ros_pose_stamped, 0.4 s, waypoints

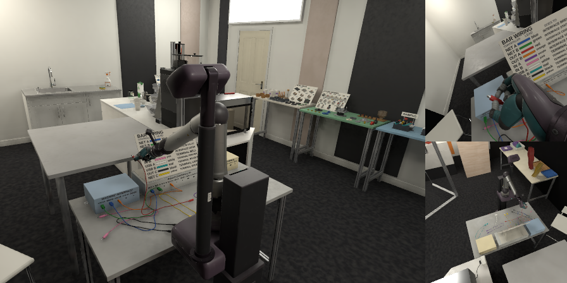R 567 139 326, 42 72 -55, 82 -56 -10, 1, tips 18 35 106, 19 55 108, 7 46 63, -10 43 55, -22 42 51. Base. Camera -661 619 901, 73 -59 -34, -62 -79 4
pose: {position: {x: 0.5673, y: 0.1386, z: 0.3258}, orientation: {x: -0.790, y: -0.391, z: -0.396, w: 0.257}}
gripper: {position: 0.0008}
thumb: {thumb_x: 0.0180, thumb_y: 0.0347, thumb_z: 0.1059}
index: {index_x: 0.0186, index_y: 0.0554, index_z: 0.1076}
middle: {middle_x: 0.0065, middle_y: 0.0456, middle_z: 0.0626}
ring: {ring_x: -0.0102, ring_y: 0.0430, ring_z: 0.0554}
little: {little_x: -0.0219, little_y: 0.0419, little_z: 0.0506}
base: {forward: 0.0000, left: 0.0000, turn_left: 0.000}

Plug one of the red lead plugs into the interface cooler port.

pose: {position: {x: 0.5737, y: 0.1455, z: 0.1663}, orientation: {x: -0.891, y: -0.211, z: -0.348, w: 0.204}}
gripper: {position: 0.0000}
thumb: {thumb_x: 0.0183, thumb_y: 0.0410, thumb_z: 0.1029}
index: {index_x: 0.0196, index_y: 0.0483, index_z: 0.1029}
middle: {middle_x: 0.0066, middle_y: 0.0457, middle_z: 0.0628}
ring: {ring_x: -0.0107, ring_y: 0.0426, ring_z: 0.0558}
little: {little_x: -0.0215, little_y: 0.0419, little_z: 0.0506}
